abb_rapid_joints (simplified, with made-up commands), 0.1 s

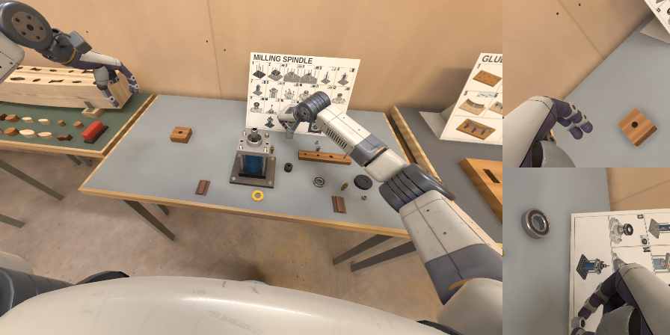R joints 63 19 -62 69 45 -56 -17, 731 -71 55, 34 -24 -91, 59 81 0, 1, tips 15 36 124, 16 60 125, 6 44 65, -10 42 58, -22 41 53. L joints 87 75 -68 92 86 -73 6, 570 453 258, 0 0 -100, -99 17 0, 61, tips 15 -9 124, 24 -84 125, 6 -85 125, -10 -40 66, -22 -39 60. Torso joints 606. Camera 124 10 550, 61 8 -79, 13 -99 0
T_ROB_R: MoveAbsJ [63.3,18.8,-61.7,69.4,45.1,-55.8,-16.5], v10, fine, tool0;
T_ROB_R: g_MoveTo 1.2;
T_ROB_R: Set_thumb [14.9,35.5,124.1];
T_ROB_R: Set_index [16.2,59.5,125.0];
T_ROB_R: Set_middle [6.3,43.9,65.2];
T_ROB_R: Set_ring [-9.7,41.6,58.3];
T_ROB_R: Set_little [-21.6,40.8,53.0];
T_ROB_L: MoveAbsJ [86.7,75.3,-67.6,91.6,85.8,-72.7,6.2], v10, fine, tool0;
T_ROB_L: g_MoveTo 60.8;
T_ROB_L: Set_thumb [15.1,-8.9,124.2];
T_ROB_L: Set_index [23.5,-84.4,125.4];
T_ROB_L: Set_middle [6.5,-84.8,125.3];
T_ROB_L: Set_ring [-9.8,-39.8,65.9];
T_ROB_L: Set_little [-21.5,-39.3,59.9];
Set_torso [605.6];

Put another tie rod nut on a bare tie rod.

T_ROB_R: MoveAbsJ [63.7,18.8,-61.6,70.5,45.0,-56.9,-15.8], v50, fine, tool0;
T_ROB_R: g_MoveTo 0.0;
T_ROB_R: Set_thumb [15.7,41.2,122.4];
T_ROB_R: Set_index [16.9,54.2,123.3];
T_ROB_R: Set_middle [6.2,43.8,65.9];
T_ROB_R: Set_ring [-9.9,41.1,58.5];
T_ROB_R: Set_little [-21.3,40.7,53.7];
T_ROB_L: g_MoveTo 60.5;
T_ROB_L: Set_thumb [14.9,-8.4,124.2];
T_ROB_L: Set_index [23.3,-85.0,125.4];
T_ROB_L: Set_middle [6.5,-84.7,125.2];
T_ROB_L: Set_ring [-9.9,-39.7,65.9];
T_ROB_L: Set_little [-21.3,-39.3,59.9];
